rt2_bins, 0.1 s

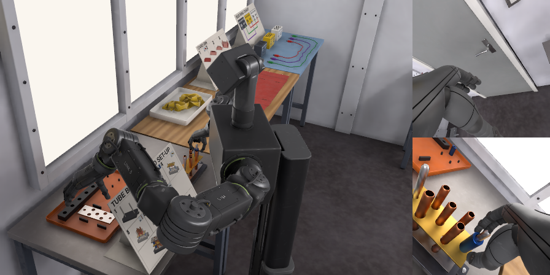R 113 -557 954, 7 1 -100, 93 -38 6, 30, tips 12 18 105, 20 60 106, 5 61 105, -9 34 56, -18 33 49. L 493 165 1297, 0 0 -100, -100 0 0, 81, tips 13 10 103, 18 -89 104, 3 -90 105, -11 -90 102, -24 -88 86. Base. Camera 322 1102 2071, -13 -84 -53, -99 12 4

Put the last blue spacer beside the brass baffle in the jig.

0 128 128 135 128 128 128 160 128 128 128 128 128 128 128 128 128 128 128 128 128 128 128 128 128 128 128 128 128 0 128 128 128 128 128 128 128 128 128 128 128 128 128 128 128 128 128 128
